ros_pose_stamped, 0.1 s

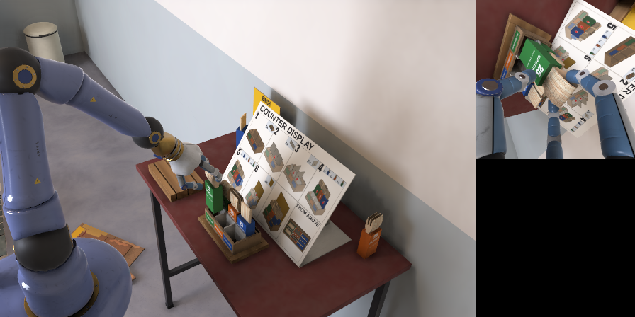R 517 25 998, 61 -12 -78, 76 -18 62, 48, tips 0 -39 146, 26 11 150, -27 11 149. Base. Camera -109 -731 1812, 55 57 -61, 72 -69 1
pose: {position: {x: 0.5174, y: 0.0245, z: 0.9980}, orientation: {x: 0.738, y: 0.590, z: 0.211, w: 0.252}}
gripper: {position: 0.0478}
thumb: {thumb_x: 0.0000, thumb_y: -0.0387, thumb_z: 0.1465}
index: {index_x: 0.0258, index_y: 0.0107, index_z: 0.1498}
middle: {middle_x: -0.0267, middle_y: 0.0114, middle_z: 0.1494}
base: {forward: 0.0000, left: 0.0000, turn_left: 0.000}

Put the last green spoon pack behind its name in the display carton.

pose: {position: {x: 0.5196, y: 0.0239, z: 0.9902}, orientation: {x: 0.737, y: 0.590, z: 0.212, w: 0.252}}
gripper: {position: 0.0334}
index: {index_x: 0.0142, index_y: 0.0090, index_z: 0.1469}
middle: {middle_x: -0.0153, middle_y: 0.0092, middle_z: 0.1466}
base: {forward: 0.0000, left: -0.0001, turn_left: 0.000}
